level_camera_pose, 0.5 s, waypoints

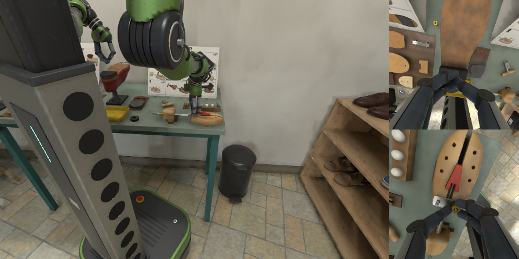R 6 405 759, 0 100 0, 33 0 -94, 7, tips 0 -12 145, 12 10 147, -12 12 146. L -434 238 965, 0 100 0, 100 0 3, 0, tips 0 0 142, 12 0 145, -12 -2 145. Base. Camera 1265, 1 56 83, 100 -2 0
R501601440500600500533500406007t500500500i500500500m500500500 L391560491500600500600500503000t500500500i500500500m500500500 B500500500

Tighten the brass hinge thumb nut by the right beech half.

R501601440500600500532500405015t500495500i500505499m500505500 L391560491499600500600501502001t500481487i500517490m500516491
